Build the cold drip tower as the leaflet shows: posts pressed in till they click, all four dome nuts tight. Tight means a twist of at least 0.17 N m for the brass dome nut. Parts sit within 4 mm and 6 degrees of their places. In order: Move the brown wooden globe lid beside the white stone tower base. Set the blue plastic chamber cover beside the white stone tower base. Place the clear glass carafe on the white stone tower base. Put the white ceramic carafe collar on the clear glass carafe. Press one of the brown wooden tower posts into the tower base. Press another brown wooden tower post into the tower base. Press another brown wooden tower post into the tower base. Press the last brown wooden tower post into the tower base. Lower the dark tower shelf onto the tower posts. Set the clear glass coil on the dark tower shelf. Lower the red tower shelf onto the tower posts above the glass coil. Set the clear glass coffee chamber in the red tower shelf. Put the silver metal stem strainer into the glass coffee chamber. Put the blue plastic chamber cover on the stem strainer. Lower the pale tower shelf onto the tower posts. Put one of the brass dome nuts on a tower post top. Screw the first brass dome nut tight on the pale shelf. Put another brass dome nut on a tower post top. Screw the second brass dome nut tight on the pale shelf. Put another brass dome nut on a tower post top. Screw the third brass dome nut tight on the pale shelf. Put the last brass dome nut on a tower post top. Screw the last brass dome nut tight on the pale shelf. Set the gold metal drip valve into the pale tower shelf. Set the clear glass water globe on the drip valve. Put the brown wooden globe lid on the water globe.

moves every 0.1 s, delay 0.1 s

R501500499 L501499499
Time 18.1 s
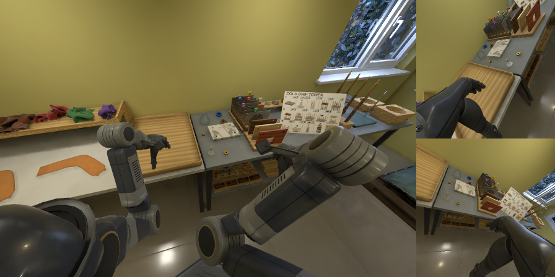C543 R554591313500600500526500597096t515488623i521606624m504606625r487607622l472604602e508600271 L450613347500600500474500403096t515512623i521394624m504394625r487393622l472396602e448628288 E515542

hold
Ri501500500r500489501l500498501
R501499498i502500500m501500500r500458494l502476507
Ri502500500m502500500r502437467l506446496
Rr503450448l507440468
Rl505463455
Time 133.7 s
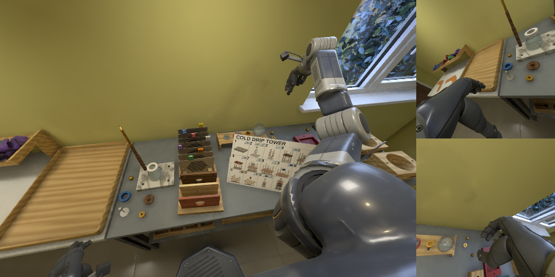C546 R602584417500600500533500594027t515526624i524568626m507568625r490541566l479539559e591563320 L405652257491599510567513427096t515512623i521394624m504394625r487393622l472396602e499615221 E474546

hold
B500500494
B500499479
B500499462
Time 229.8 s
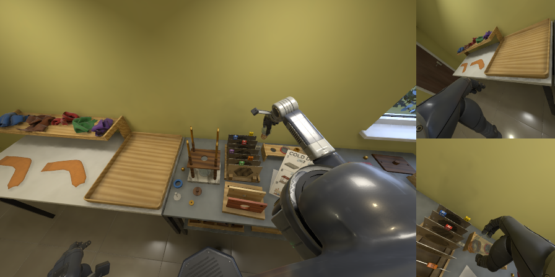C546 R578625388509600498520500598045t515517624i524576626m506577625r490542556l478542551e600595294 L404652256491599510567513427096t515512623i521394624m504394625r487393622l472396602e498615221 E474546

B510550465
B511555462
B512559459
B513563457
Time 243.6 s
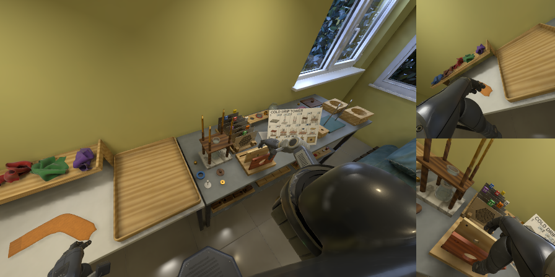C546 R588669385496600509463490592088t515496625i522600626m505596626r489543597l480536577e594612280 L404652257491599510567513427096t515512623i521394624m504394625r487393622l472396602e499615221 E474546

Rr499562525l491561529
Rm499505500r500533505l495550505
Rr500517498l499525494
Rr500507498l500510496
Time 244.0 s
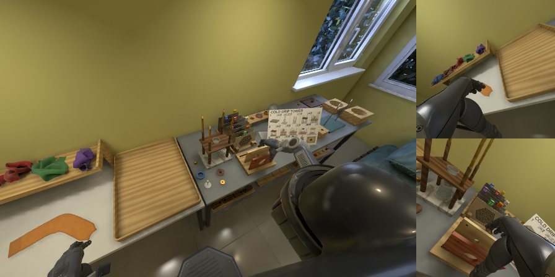C546 R588669384496600509463490592096t515488623i521601626m504607625r488601623l472598605e594612280 L404652257491599510567513427096t515512623i521394624m504394625r487393622l472396602e499615221 E474546

hold
Rt500507502i500501500m500497500r500499499l500501500
R499500499t500516502i500492500m500489500r500490500l500494503
R499501499t500516501i500491500m500488500r500487500l500490504
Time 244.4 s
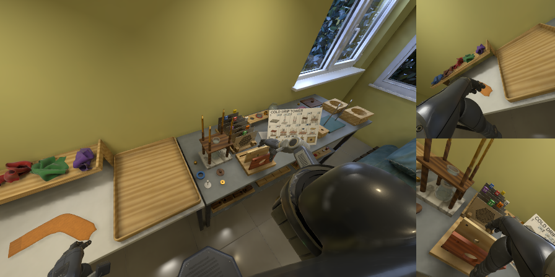C546 R588669385496600509463490592091t515495625i521599626m504602625r488602621l472601604e594612280 L404652257491599510567513427096t515512623i521394624m504394625r487393622l472396602e499615221 E474546

R500503499t500511500i500490499m500489500r500487500l500492504
R500506499t500509499i500491499m500488500r500488500l500493503
R500514499t500512500i500489500m500488500r500488500l500488502
R500522499t500513500i500488500m500488500r500488500l500486501
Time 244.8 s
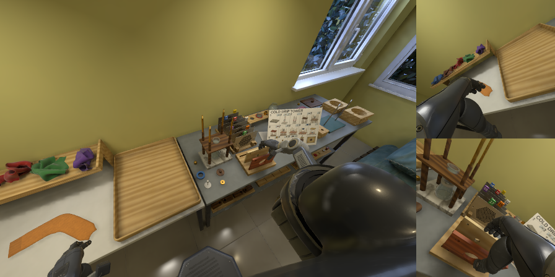C546 R588673385496600509463490592061t515510624i521585625m504586626r488585621l472588610e593613281 L404652257491599510567513427096t515512623i521394624m504394625r487393622l472396602e499615221 E474546

R499524499t500511500i500488500m500488500r500488500l500489500
R499520499t500509500i500488500m500488500r500488500l500491499
R500514499501501499500t500505500i500493500r500494500l500496500
R499510498t501506498i500496499m500498499r500495500l500495500
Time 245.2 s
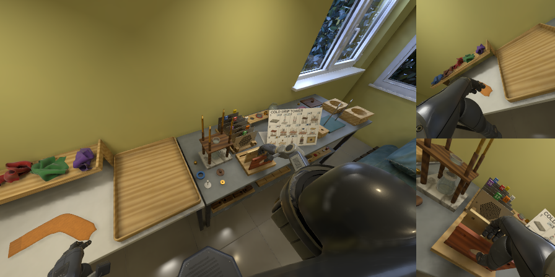C546 R588682385496599509464490593034t515522625i521571625m504572626r488571621l472574609e589615283 L404652257491599510567513427096t515512623i521394624m504394625r487393622l472396602e499615221 E474546

R499507498t501500500i500498500m500498500r500499500l500498500
R500505499t500504500i500497500m500498500r500497500l500496500
Rt501517496i500491498m500494499
Rt500502500i500499500m500497500
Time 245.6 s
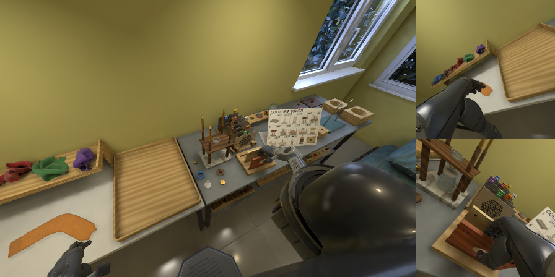C546 R588685385497599510464490593023t515529623i521566625m504569625r488568621l472570609e588616284 L405652257491599510567513427096t515512623i521394624m504394625r487393622l472396602e499615221 E474546

Rt501509498i500495499m500496499
Rt499492502i500504501m500500501
hold
hold
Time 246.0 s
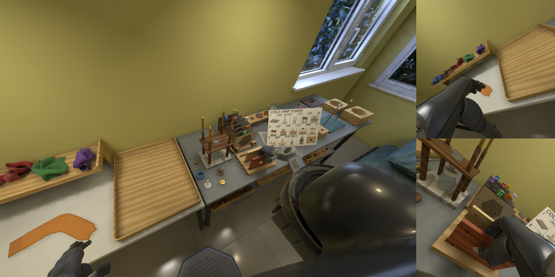C546 R588685385497599510464490593023t515529624i521566625m504567625r488568621l472570609e588616283 L405652257491599510567513427096t515512623i521394624m504394625r487393622l472396602e499615221 E474546

Rt500503501i500497501m500495500r499496500l501495500
Rt500504500
Rt500505500i500495500m500494500r500495500l500495500
Rt500505500i500493500m500494500r500495500l500495500
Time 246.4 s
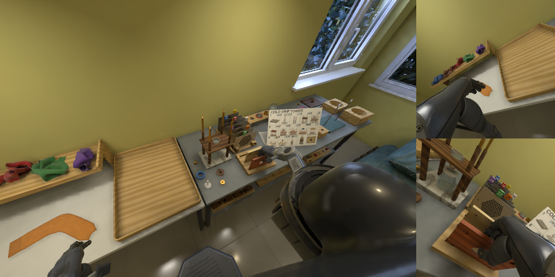C546 R588685385497599510464490593017t515531624i521563626m504562626r487563621l473565609e588616283 L405652257491599510567513427096t515512623i521394624m504394625r487393622l472396602e499615221 E474546

Ri500494500m500494500r500495500l500495500
Rt500504500i500494500m500494500r500495500l500494500
Rt500505500i500493500m500494500r500495500l500495500
Rt500500499i500493499m500499499r500495500l500494500
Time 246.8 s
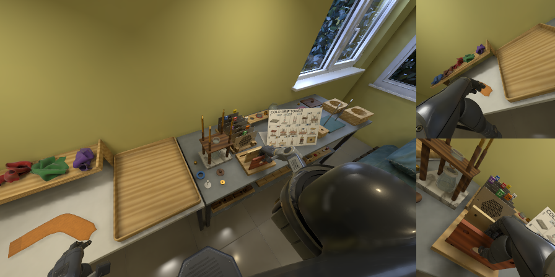C546 R588685385497599510464490593007t515534625i521556626m504556627r487557622l472558609e588616283 L405652257491599510567513427096t515512623i521394624m504394625r487393622l472396602e499615221 E474546

Rt500506498i500497498m500498498r500492500l500494500
Rt501516495i499495497m501496498r500494500
Rt503526491i499492496m501494498r501497499l501499499
Rt503527489i499491496m501494497r501495498l501498499
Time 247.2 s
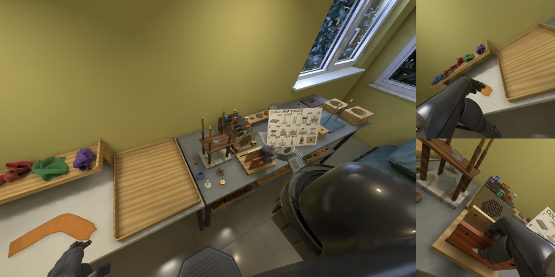C546 R588685385497599510464490593005t515534625i521554625m504554625r487554623l472555610e588616284 L405652257491599510567513427096t515512623i521394624m504394625r487393622l472396602e499615221 E474546

hold
Rt503524490m500494497r501495498l501498499
Rr501494497e493505501
Re486510501
Re485510502
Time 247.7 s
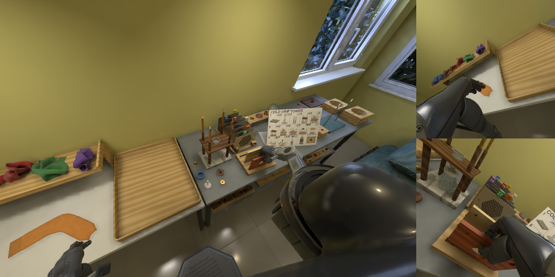C546 R588685385497599509463490592005t515534624i520554625m504554625r487554623l472555609e585618284 L404652257491599510567513427096t515512623i521394624m504394625r487393622l472396602e499615221 E474546

Re485510502
Re485509503
Re485509504
Re485508504
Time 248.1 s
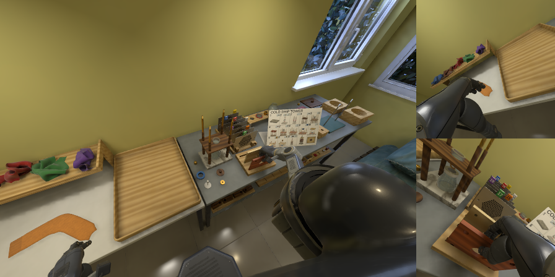C546 R588685385497599509463490592005t515534624i520554625m504554625r487554622l472555609e579622285 L405652257491599510567513427096t515512623i521394624m504394625r487393622l472396602e499615221 E474546

Re486507505
Re489505504
hold
hold
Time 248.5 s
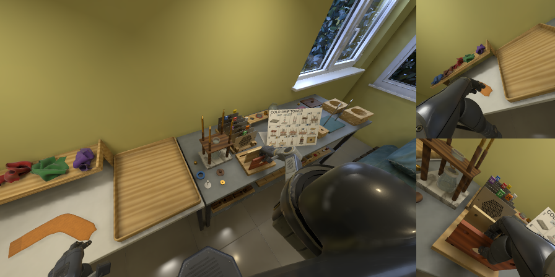C546 R588685385497599509463490592005t515534624i520554625m504554625r487554622l472555609e574624286 L405652257491599510567513427096t515512623i521394624m504394625r487393622l472396602e499615221 E474546

R498484498
R494469495500499499500
R482460487500494492500
R468458478499487483500
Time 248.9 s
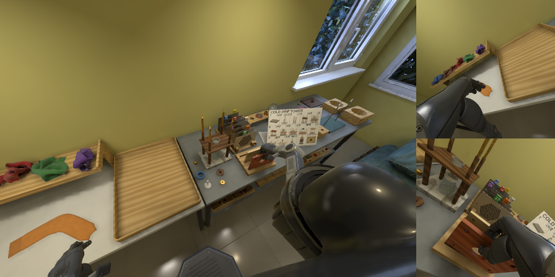C546 R584674382501600509459492591004t517536624i520556625m504554625r487551621l473553609e573626282 L404652257491599510567513427096t515512623i521394624m504394625r487393622l472396602e499615220 E474546

R459458472499483477500t500523491i500488495r501498499
R455461469499480475500
R454463469498479474500
R455463469498479473500t499522491
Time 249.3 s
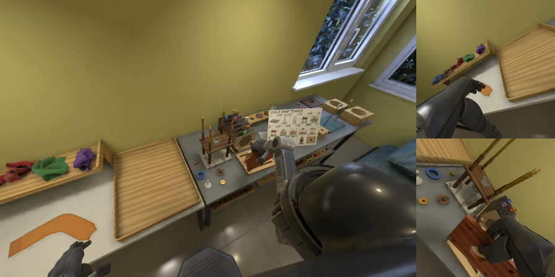C546 R568657370535593513436513575004t517536624i521557625m504554625r488551621l473553609e566631274 L405652257491599510567513427096t515512623i521394624m504394625r487393622l472396602e499615221 E474546

R455463468498479473500
R455464467497479473500e499500503
R455464466497479473500e506497512
R456464467498479472500e509494523
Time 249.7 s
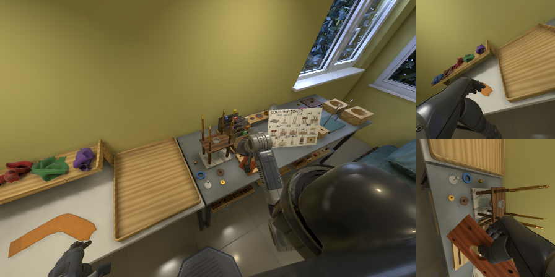C546 R549640356563573527427543553004t517536624i521556625m504554625r488551621l473553609e563632274 L405652257491599510567513427096t515512623i521394624m504394625r487393622l472396602e499615221 E474546

R456465467498478472500t498522492m500494497e509489537
R459466469498480474500e501487545
R469474480500486483500e477499525
R482486489500492490500e458513494
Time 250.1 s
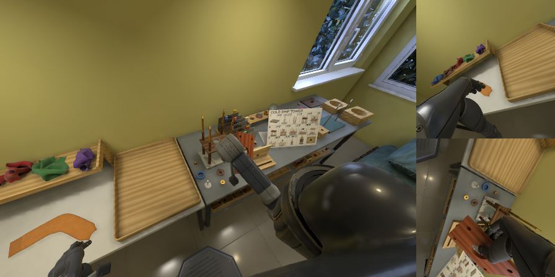C546 R533625346574549546434568533004t517536625i521556625m504554625r488551621l473553609e561629287 L405652257491599510567513427096t515512623i521394624m504394625r487393622l472396602e499615221 E474546

R490492490498495493500e456514481
R492493490499496493500e463509482
R492493491500496493500t497522491i499488496e469506485
R492493492500495493500e473504487
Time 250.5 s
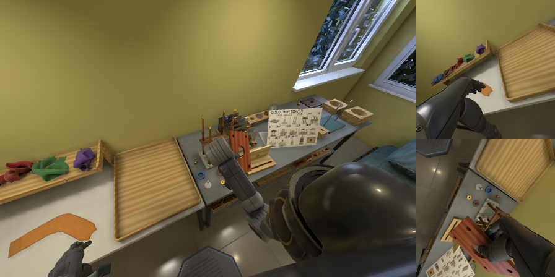C546 R529622342575542550440575527004t516536625i521556625m504554625r488551621l473553609e544634280 L405652257491599510567513427096t515512623i521394624m504394625r487393622l472396602e500615221 E474546

R491493493500495494500e476502488
R491492493500496494500e478501489
R491492492500496494500e479500489
R488491492500495493500e479499489
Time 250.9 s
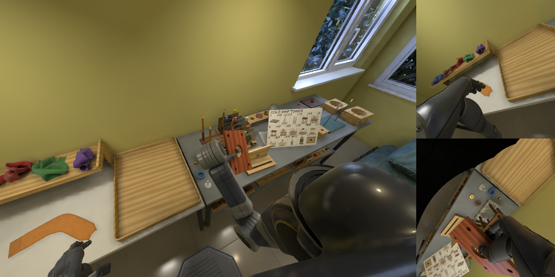C546 R525619339575536555445580523004t516536625i520556626m504554625r488552621l473553609e535634274 L405652257491599510567513427096t515512623i521394624m504394625r487393622l472396602e500615221 E474546

R484489492500493491500e476498490
R481488493499492490500e475497491
R480487493499492490500e477496492
R480487492500492489500e480495492
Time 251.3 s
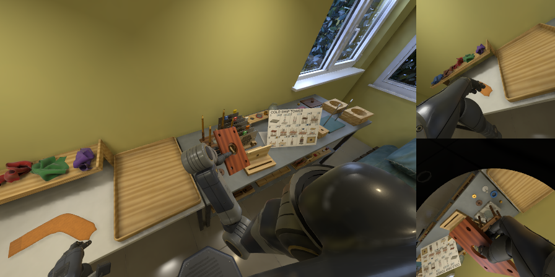C546 R518613337573526563455588516004t516536625i520556626m504554625r488552621l473553609e524633270 L405652257491599510567513427096t515512623i521394624m504394625r487393622l472396602e500615221 E474546

R474486497500490486500e477494491
R461484508499484480500e468490491
R454486519499481476500m501493496r500498499e467488493
R456493528499481476500e477490501
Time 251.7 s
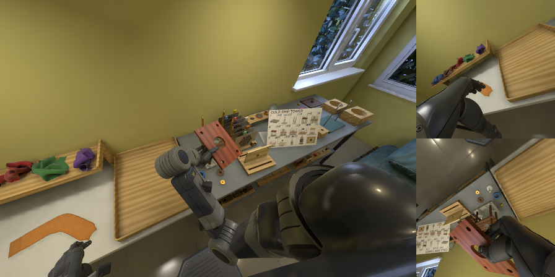C546 R501606341562507578480598507004t516536625i520556626m504554625r488552621l473553609e512629267 L405652257491599510567513427096t515512623i521394624m504394625r487393622l472396602e500615221 E474546

R464498532499483478500e487493508
R474500530499485482500e492495509
R484500521500489488500
R493499509500495494500
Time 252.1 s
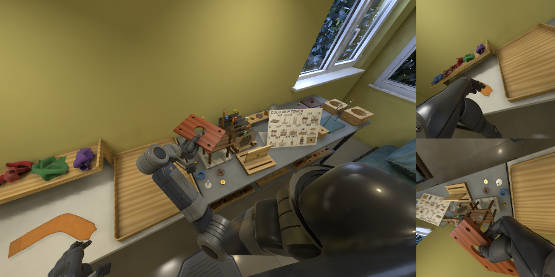C546 R488606354543494590506600504004t516536625i520556626m504554625r487552621l473553609e507626270 L405652257491599510567513427096t515512623i521394624m504394625r487393622l472396602e500615221 E474546

R500499501
R502499499501499501500
hold
R501500499t497522491
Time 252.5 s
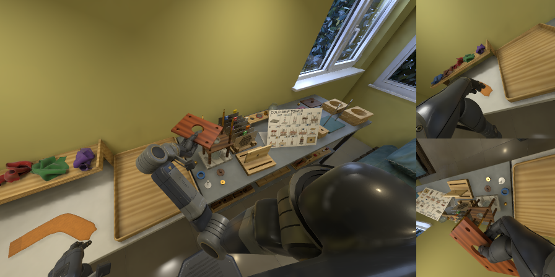C546 R487606355542493591507600505004t516536625i520556626m504554625r487552621l473553609e507626270 L405652257491599510567513427096t515512623i521394624m504394625r487393622l472396602e500615221 E474546

B500499501
B498496503
R501499499 B496490506
B494485510
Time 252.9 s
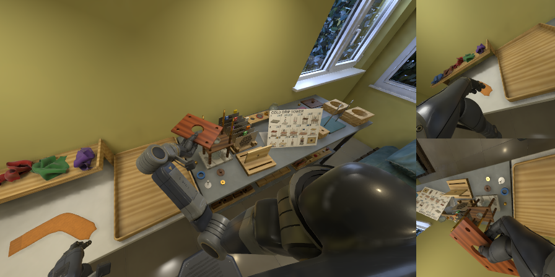C546 R488606355542493591507600505004t515536625i520556626m504554625r487552621l473553609e509626270 L405652257492599510567513427096t515512623i521394624m504394625r487393622l472396602e501615221 E474546

B493479514
B491474518
B489469521
B487465524
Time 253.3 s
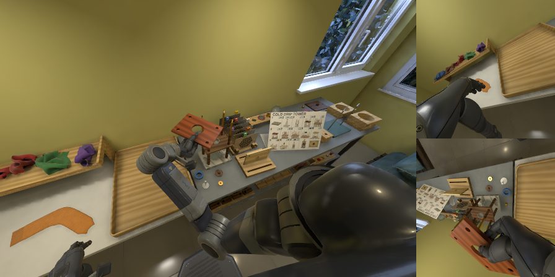C546 R488606355542493591507600505004t515536625i520556626m504554625r487552621l473553609e508626270 L405652257492599510567513427096t515512623i521394624m504394625r487393622l472396602e501615221 E474546

B486460527
B485456530
B484452532
B482448535
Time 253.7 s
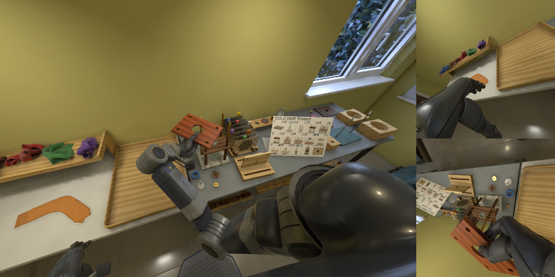C546 R488606355542493590507600505004t515536625i520556626m504554625r487552621l473553609e508626270 L405652257492599510567513427096t515512623i521394624m504394625r487393622l472396602e501615221 E474546

B481445538
B481442540
B480439541
B479437542
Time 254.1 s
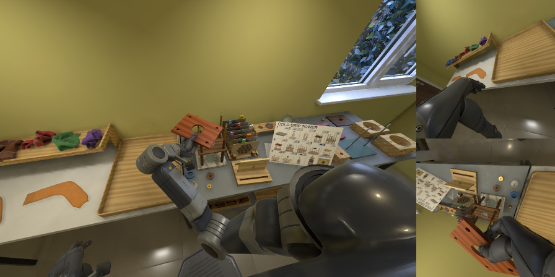C546 R487606355542493590507600505004t515536625i520556626m504554625r487552621l473553609e508626271 L405652257492599510567513427096t515512623i521394624m504394625r487393622l472396602e500615221 E474546

B478435544
B478433545
B478432546
B478432546
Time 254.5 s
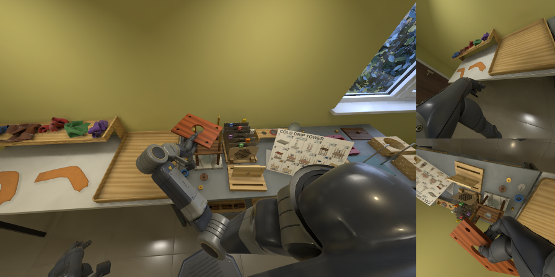C546 R487606355542493590507600505004t515536625i520556626m504554625r487552621l473553609e507626271 L405652257492599510567513427096t515512623i521394624m504394625r487393622l472396602e500615221 E474546

B477432546
B477432546
B478432546
B478433545
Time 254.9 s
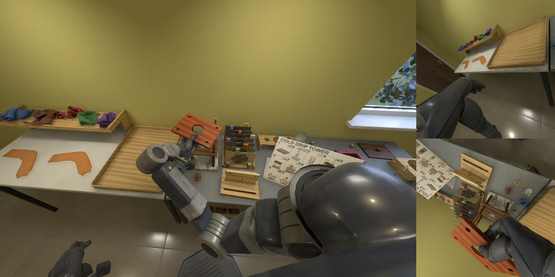C546 R487606355542493590507600505004t515536625i520556626m504554625r487552621l473553609e507626271 L405652257491599510567513427096t515512623i521394624m504394625r487393622l472396602e500615221 E474546

B478435544
B479438542
B480440541
Rt496522491i500489496 B481442539
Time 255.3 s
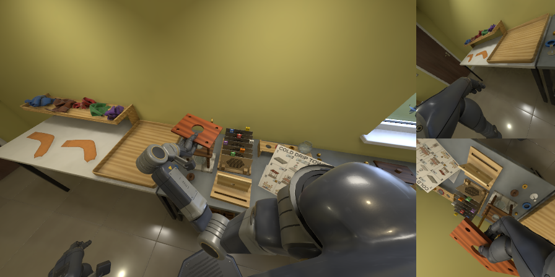C546 R487606355542493591507600505004t515536625i520556626m504554625r487552621l473553609e507626270 L405652257491599510567513427096t515512623i521394624m504394625r487393622l472396602e499615221 E474546

B482445537
B483449534
B484453532
B485457529
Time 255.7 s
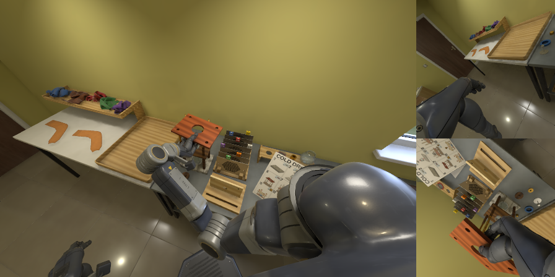C546 R487606355542493591507600505005t515536625i521556626m504554625r487552622l473553609e507626270 L405652257491599510567513427096t515512623i521394624m504394625r487393622l472396602e499615221 E474546

B486462526
B488466523
B490471520
B491476517
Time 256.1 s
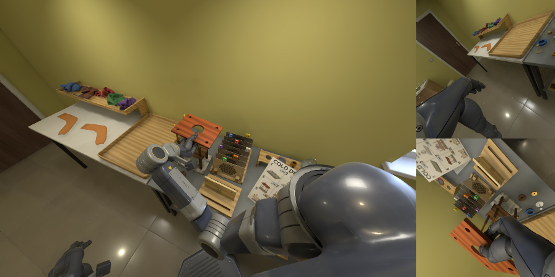C546 R487606355542493591507600505005t515536625i521556626m504554625r487552622l473553609e507626270 L405652257491599510567513427096t515512623i521394624m504394625r487393622l472396602e499615221 E474546

B493481513
B495486509
B497492506
hold
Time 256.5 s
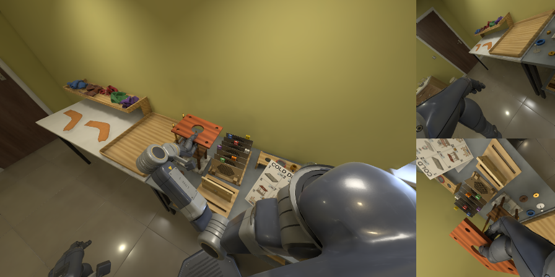C546 R487606355542493591507600505005t515536625i521556626m504554625r487552622l473553609e506626270 L404652257491599510567513427096t515512623i521394624m504394625r487393622l472396602e499615221 E474546

hold
hold
hold
hold
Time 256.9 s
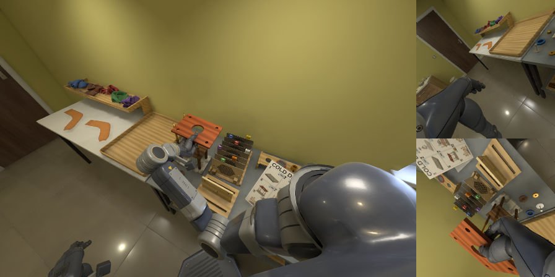C546 R487606355542493591507600505005t515536625i521556626m504554625r487552622l473553609e508626270 L405652257492599510567513427096t515512623i521394624m504394625r487393622l472396602e500615221 E474546

hold
hold
hold
hold
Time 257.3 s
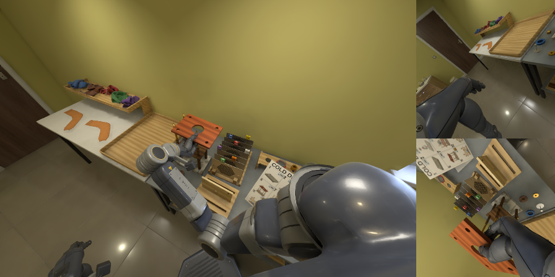C546 R487606355542493591507600505005t515536625i521556626m504554625r487552622l473553609e507626270 L405652257491599510567513427096t515512623i521394624m504394625r487393622l472396602e500615221 E474546

R494501513
R488504529
R484506541
R481507547500500500500
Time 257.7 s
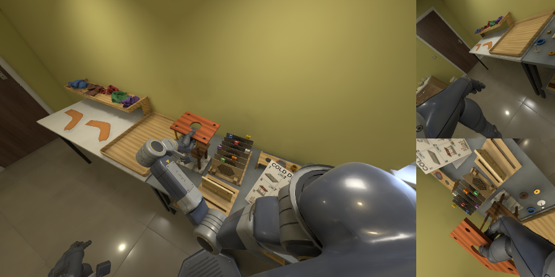C546 R483608366542493590507600505005t515536625i521556626m504554625r487552622l473553609e502622276 L405652257491599510567513427096t515512623i521394624m504394625r487393622l472396602e500615221 E474546

R481507545500500500500
R483506540500500500500
R486504532
R490502523
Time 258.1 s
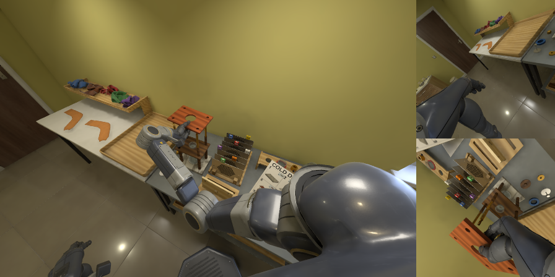C546 R475611384543493590508600504005t515536625i521556626m504554625r487553622l473553609e495613286 L405652257491599510567513427096t515512623i521394624m504394625r487393622l472396602e500615221 E474546

R495500512
hold
hold
hold
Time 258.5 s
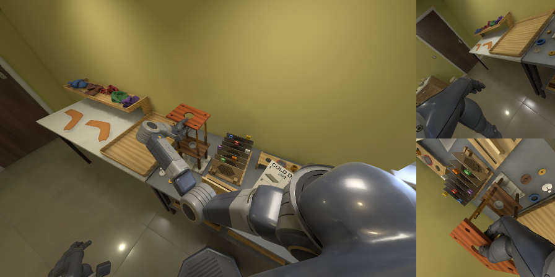C546 R473611388543493590507600504005t515536625i521556626m504554625r487553622l473553609e494611289 L405652257491599510567513427096t515512623i521394624m504394625r487393622l472396602e500615221 E474546

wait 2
R501500499
R502500499
hold
Rt498522491i500489496
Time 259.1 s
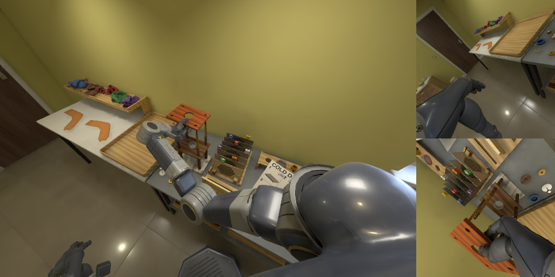C546 R474611388543493590507600504005t515536625i521556626m504554625r487553622l473553609e494612289 L405652257491599510567513427096t515512623i521394624m504394625r487393622l472396602e500615221 E474546

hold
hold
hold
hold
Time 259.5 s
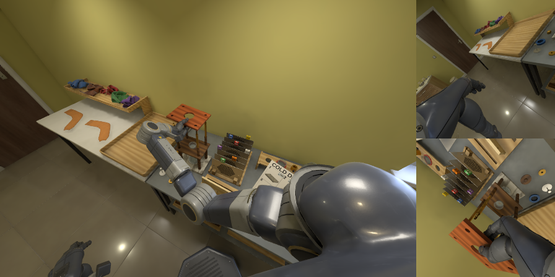C546 R474611388543493590507600504005t515536625i522556626m504554625r487553622l473553609e494612289 L405652257491599510567513427096t515512623i521394624m504394625r487393622l472396602e500615221 E474546

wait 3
R502503499499499498500
R502507499499497496500e501503496
R502512498499497496500
R502515498499498497500
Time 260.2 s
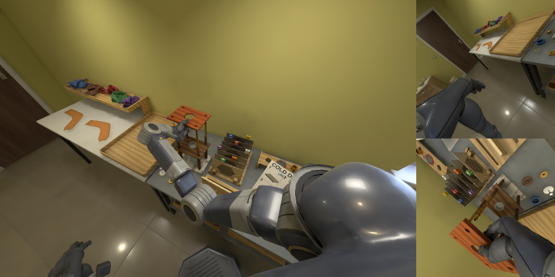C546 R474614388540493591511599503005t515536625i522556626m504554625r487553622l473553609e495613287 L405652257491599510567513427096t515512623i521394624m504394625r487393622l472396602e500615221 E474546

R501516499
R501515499
R501512499
R501508499
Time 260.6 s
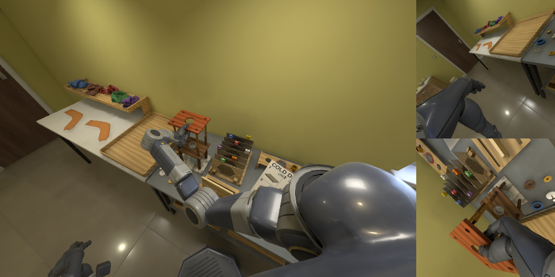C546 R474621388539493592513599502005t515536625i522556626m504554625r487553622l473553609e497615287 L405652257491599510567513427096t515512623i521394624m504394625r487393622l472396602e500615221 E474546

R501504499
hold
hold
hold
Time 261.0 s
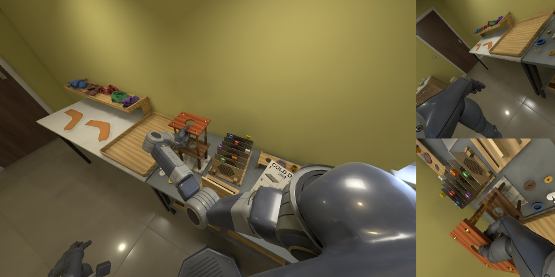C546 R474623388539493592513599502005t515536625i522556626m504554625r487553622l473553609e497615287 L405652257491599510567513427096t515512623i521394624m504394625r487393622l472396602e500615221 E474546

Rt499522491i499490496
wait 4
R501500499
R500502499501499500500
R500504499
R501504499
